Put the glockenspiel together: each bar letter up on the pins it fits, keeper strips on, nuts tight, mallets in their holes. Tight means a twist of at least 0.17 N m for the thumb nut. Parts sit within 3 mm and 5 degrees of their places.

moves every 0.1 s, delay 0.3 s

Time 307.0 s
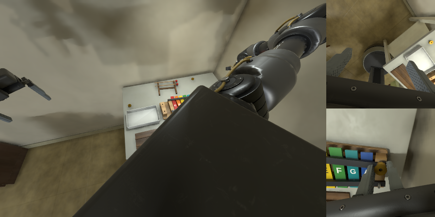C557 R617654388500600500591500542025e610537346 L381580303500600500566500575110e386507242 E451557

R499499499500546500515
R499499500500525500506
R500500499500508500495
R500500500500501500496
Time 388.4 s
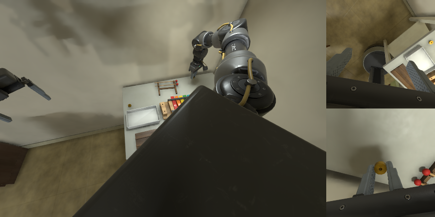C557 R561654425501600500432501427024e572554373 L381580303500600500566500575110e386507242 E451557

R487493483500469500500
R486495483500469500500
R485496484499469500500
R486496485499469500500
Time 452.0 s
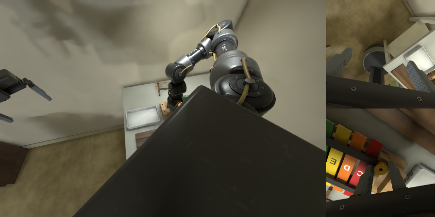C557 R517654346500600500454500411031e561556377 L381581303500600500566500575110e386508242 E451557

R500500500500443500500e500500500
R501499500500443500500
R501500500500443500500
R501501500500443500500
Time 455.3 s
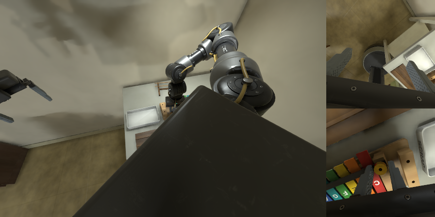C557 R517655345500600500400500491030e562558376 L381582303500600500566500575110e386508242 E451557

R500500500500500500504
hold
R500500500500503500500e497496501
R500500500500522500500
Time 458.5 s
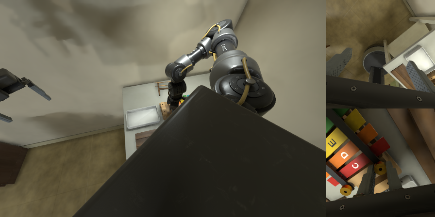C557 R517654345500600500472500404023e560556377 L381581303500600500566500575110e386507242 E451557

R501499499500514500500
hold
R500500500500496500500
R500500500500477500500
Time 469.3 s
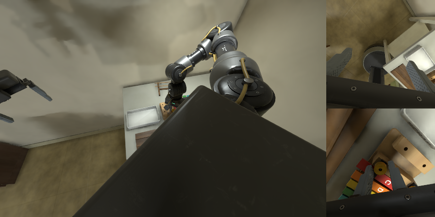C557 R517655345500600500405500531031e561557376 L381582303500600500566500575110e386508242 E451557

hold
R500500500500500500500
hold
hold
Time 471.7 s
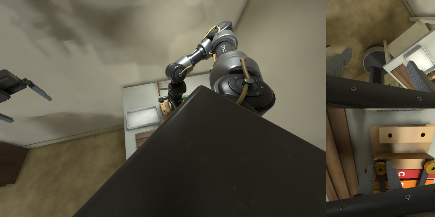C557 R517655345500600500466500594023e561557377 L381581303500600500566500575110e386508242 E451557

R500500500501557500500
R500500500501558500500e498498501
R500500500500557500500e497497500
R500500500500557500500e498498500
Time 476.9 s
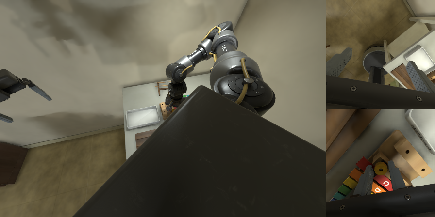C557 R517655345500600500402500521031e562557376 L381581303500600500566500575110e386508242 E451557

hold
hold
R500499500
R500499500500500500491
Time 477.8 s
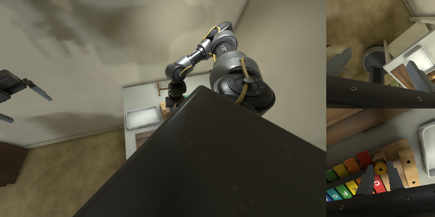C557 R517655345500600500400500490024e561557376 L381582303500600500566500575110e386508242 E451557

R500500500500503500500
R500500500500521500500
R500500500500540500500
R500499499500549500500
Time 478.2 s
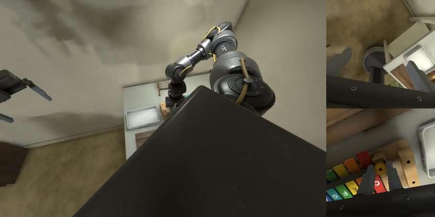C557 R517655346500600500400500490023e561557376 L381582303500600500566500575110e386508242 E451557

R500499499500551500500e499498501
R500499499500552500500e499497501
R500499499500552500500e500498500
R500499499500551500500e500499500
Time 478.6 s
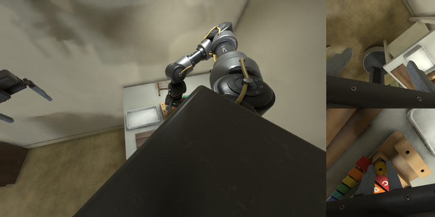C557 R517655345500600500407500536023e561558376 L381582303500600500566500575110e386508242 E451557

R500499500500552500500e500499500
R500499500500552500500e500499500
R500499500500552500500e500498500
R500499500501552500500
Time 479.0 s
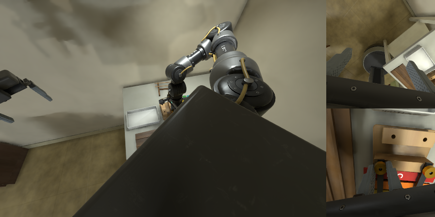C557 R517655345500600500455500589023e561557376 L381582303500600500566500575110e386508242 E451557

R500499500501552500500
R500499500500552500500
R500499500500552500500
R500499500500552500500e499498500
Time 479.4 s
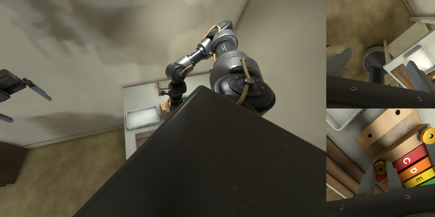C557 R517655345500600500518500598023e561556377 L381581303500600500566500575110e386508242 E451557

R500499500500552500500e498497500
R500499500500552500500e499498500
R501499501500552500500
R501499501500551500500
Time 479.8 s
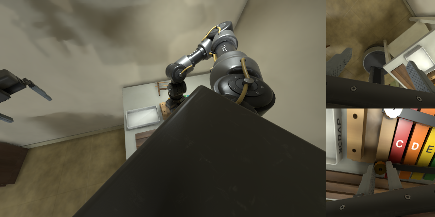C557 R517655345500600500585500552023e561557376 L381581303500600500566500575110e386508242 E451557

R501499501501552500500
R501499501501553499500
R501499501500553499500e497497501
R501499500500551500500e498496501
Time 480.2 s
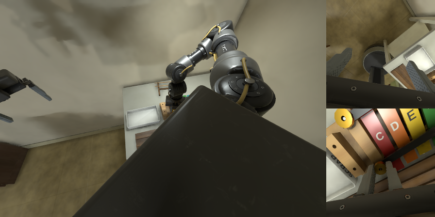C557 R517655345500600500598500482023e562556376 L381581303500600500566500575110e386508242 E451557

R501499500500550500500
R501499500500544500500
R501499500500536500500
R501499500500532499500
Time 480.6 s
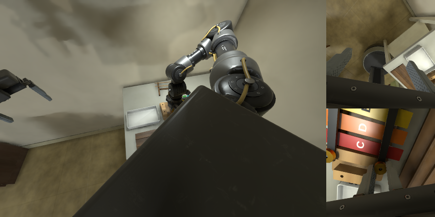C557 R517655345500600500560500420023e561556377 L381581303500600500566500575110e386508242 E451557

R501499500500532499500
R500499500500531500500
R500499499500532501500e500497499
R500499500500531500500
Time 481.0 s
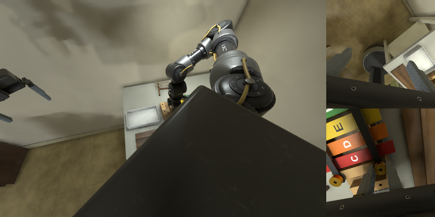C557 R517654345500600500509500400023e561556377 L381581303500600500566500575110e386508242 E451557

R500499500500529500500
R500499500500519500500
hold
hold
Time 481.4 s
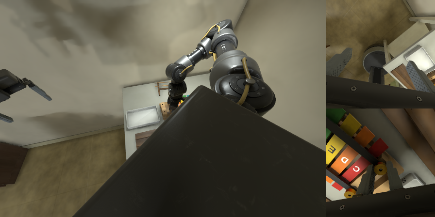C557 R517655345500600500466500406024e560556377 L381581303500600500566500575110e386508242 E451557

hold
R500499500500505500500
R500499500500511500500
R500499500500514500500
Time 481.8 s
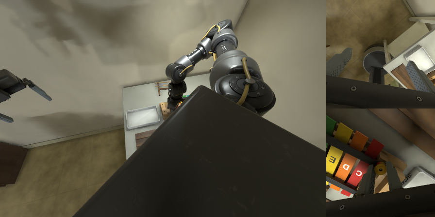C557 R517655345500600500450500413023e561556377 L381581303500600500566500575110e386508242 E451557

R500500500500515500500
R500500500500516500500
R500500500500515500500
R500500500500510500500
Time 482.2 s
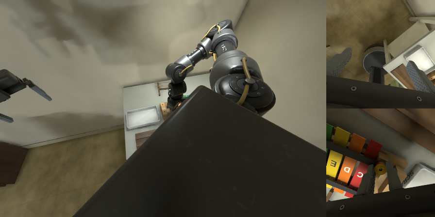C557 R517655345500600500441500420023e561556377 L381581303500600500566500575110e386508242 E451557

hold
hold
R500500500500501500514
R500500500500501500507
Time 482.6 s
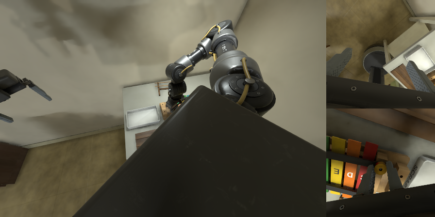C557 R517655345500600500427500432024e561556377 L381581303500600500566500575110e386508242 E451557

hold
hold
hold
hold
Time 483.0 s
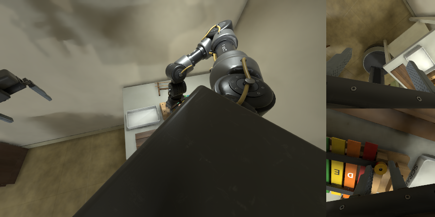C557 R517655345500600500426500432031e561556377 L381581303500600500566500575110e386508242 E451557

R500497500
R500493500
R500487501
R499483502500499500500
R498480509501494500500
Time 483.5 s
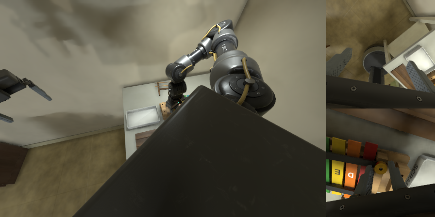C557 R517654345500600500426500433031e561556377 L381581303500600500566500575110e386508242 E451557

R497481514501489501491
R497487517501480502500
R497495519501472503500e515494495
R497500518501469503494
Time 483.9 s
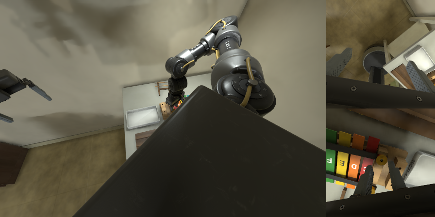C557 R516647348500600501430500429031e563552376 L381581303500600500566500575110e386508242 E451557

R496500518501468504500
R496499517502468504500
R497499517502468504500
R497499517502468503500
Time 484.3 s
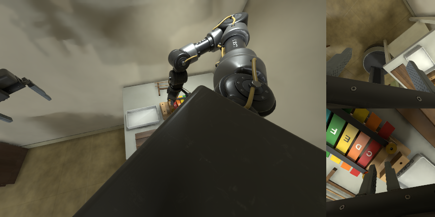C557 R515644355495600501462499408018e569549375 L381581303500600500566500575110e386508242 E451557

R497499518503468504500
R495500518504468505500
R495500518505468505500e510498496
R496500517506468506500e509497496
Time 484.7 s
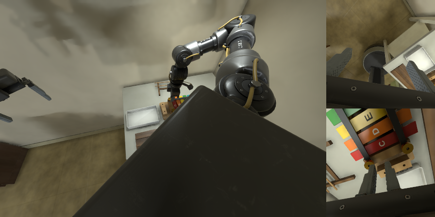C557 R514644363490600499506500400018e575550372 L381581303500600500566500575110e386508242 E451557

R496500517506469506500
R496500517506469506500
R496500518506469507500
R496501517506469507500
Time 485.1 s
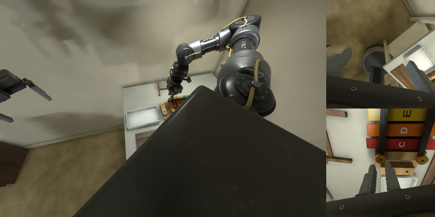C557 R512644370482598500549509413018e579549371 L381581303500600500566500575110e386507242 E451557

R495500517507469507500
R495500516508469506500
R496501517509469506500
R496503518510470507500
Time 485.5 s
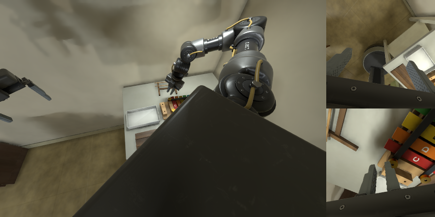C557 R510644377473596498580521444018e582550369 L381581303500600500566500575110e386508242 E451557

R496503518511471507500
R496503517512471507500
R495502517512471507500
R495502517512471507500e497499502
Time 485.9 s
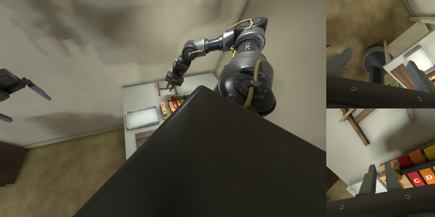C557 R508645384466594497593534486018e584550368 L381581303500600500566500575110e386508242 E451557

R495502517512471507500
R495503517513471507500
R496504517514472507500
R496503517515472507500
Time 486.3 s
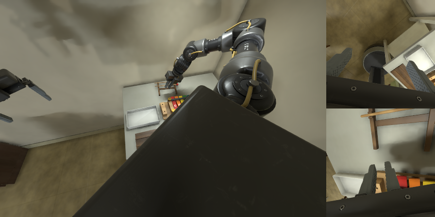C557 R506647391458591497586541531018e583551368 L381581303500600500566500575110e386508242 E451557

R496503517516473508500
R495503517516473508500
R495503518517473508500
R495503518517474507500
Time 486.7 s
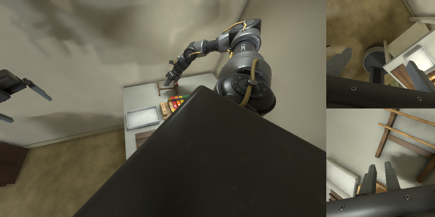C557 R505648398451587496565539565018e581552369 L381581303500600500566500575110e386508242 E451557

R496505518517474507500
R496507518517474508500
R497511519516475508500
R497517518514480506500
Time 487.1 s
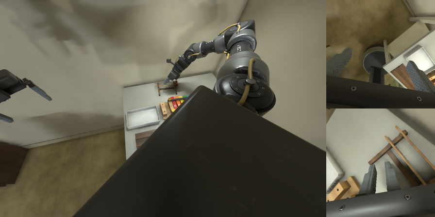C557 R502650406443582495526524594018e578554371 L381581303500600500566500575110e386508242 E451557

R498522516510486504500
R500523511506492502500
R500520506503497501500
R500514502
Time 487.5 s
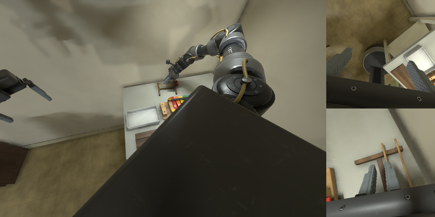C557 R501655413437577493493504600018e571558373 L381581303500600500566500575110e386508242 E451557

R499509500
hold
hold
hold
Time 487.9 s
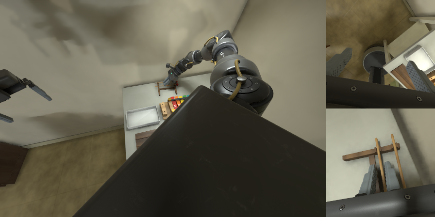C557 R501663416436577492488500599018e565564374 L381581303500600500566500575110e386508242 E451557

hold
R499500500
R499501500
R498503500
R497504499
R496506499
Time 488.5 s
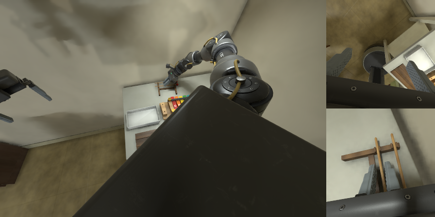C557 R501663416436577492488500599018e564565374 L381581303500600500566500575110e386508242 E451557

R497507499
R498507499
R499506499
R500504499
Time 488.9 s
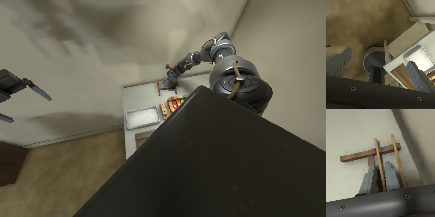C557 R500665416436577492488500599018e563566374 L381581303500600500566500575110e386508242 E451557

R500503500
R500501500
hold
hold
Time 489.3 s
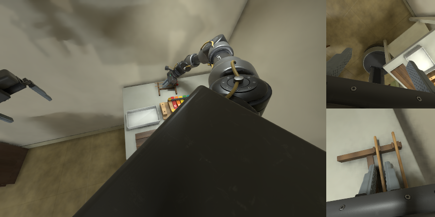C557 R499668415436577492488500599018e562569374 L381581303500600500566500575110e386508242 E451557

R500499500500500500493
hold
hold
R500500500500500500496
hold
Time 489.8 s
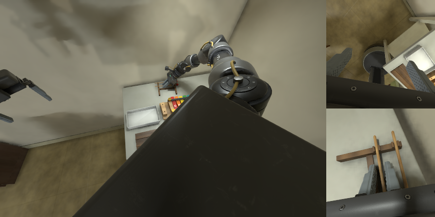C557 R499668416436577492488500599018e562569374 L381581303500600500566500575110e386508242 E451557

R500500499500500500497
hold
hold
R500500500500500500504
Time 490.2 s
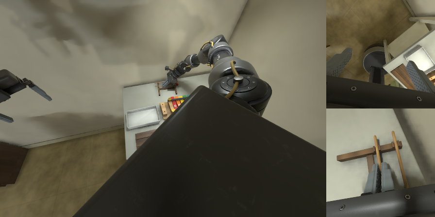C557 R499668416436577492488500599005e562569374 L381581303500600500566500575110e386508242 E451557

hold
hold
hold
hold
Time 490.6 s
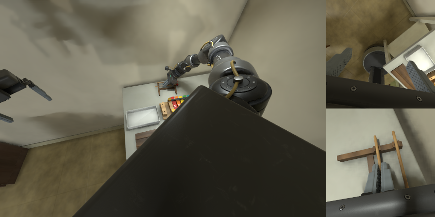C557 R499668416436577492488500599005e562569374 L381581303500600500566500575110e386508242 E451557

R500499500
hold
R500498500
R500497500
R500497500
R500497499
R500496500
R500494500
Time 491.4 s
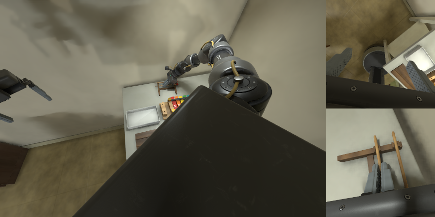C557 R499667416436577492488500599005e562568374 L381581303500600500566500575110e386508242 E451557

R500494500
R500494500
R501493500
R501493500
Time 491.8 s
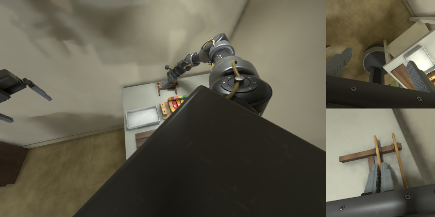C557 R499666416436577492488500599005e563567374 L381581303500600500566500575110e386508242 E451557

R500495500
hold
hold
hold
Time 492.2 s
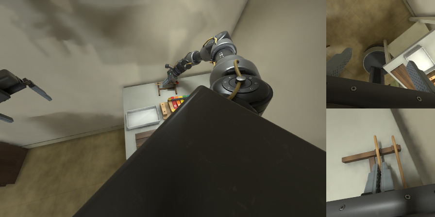C557 R499663416436577493488500599005e564565374 L381581303500600500566500575110e386508242 E451557

R500498498
R500495497
R500492496
R500489496
R500485493499501500500
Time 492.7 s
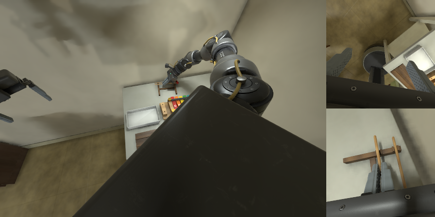C557 R499662415436577492488500599005e564565374 L381581303500600500566500575110e386508242 E451557

R500482490496503500500
R501481486491507499500
R501481482486511498500
R501481479482515497500
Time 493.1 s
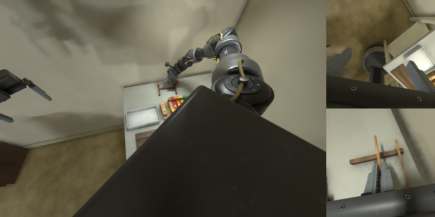C557 R499657413436577493489501599005e568561374 L381581303500600500566500575110e386508242 E451557

R500481478480516497500
R499481478480516497500
R499482478480517496500
R500483478480517496500
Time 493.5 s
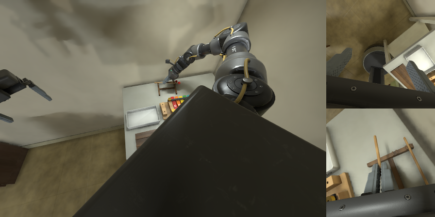C557 R500650406437577488507521597005e574557372 L381581303500600500566500575110e386508242 E451557

R501484477479516495500
R501487478480516495500
R500489478480516494500
R501490478480516494500
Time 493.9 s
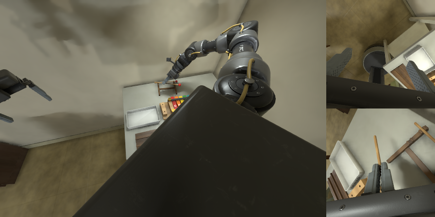C557 R500642397437576481531547583005e580554370 L381581303500600500566500575110e386508242 E451557

R501489478480516494500
R501490478480516493500
R501491479480516493500
R500492478480516492500
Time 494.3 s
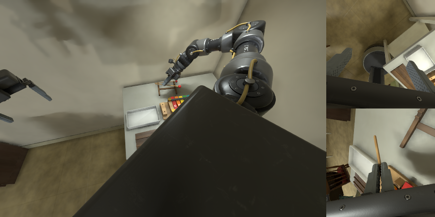C557 R500638387438574474553563557005e584553368 L381581303500600500566500575110e386508242 E451557

R500494477480516492500
R500494477480516491500
R500495478480516491500
R501495478481515491500
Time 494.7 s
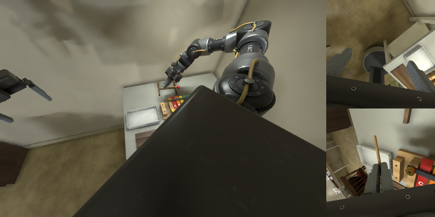C557 R500634379439573468569568524005e587552366 L381581303500600500566500575110e386508242 E451557

R501495478481515491500
R501496478481515490500
R501497477481515489500
R500498477481515489500
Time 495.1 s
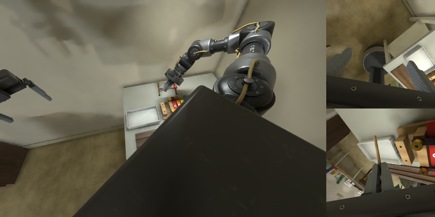C557 R500632369440570461579560488005e589552365 L381581303500600500566500575110e386508242 E451557

R500498477481515488500
R501498478481514488500
R501498478482514488500
R501499479482513489500
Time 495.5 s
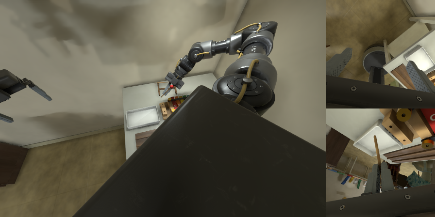C557 R501631361442568456581543460005e591552364 L381581303500600500566500575110e386508242 E451557

R501500480484512490500
R501505484488509492500
R501510487492507494500
R501513491495504497500
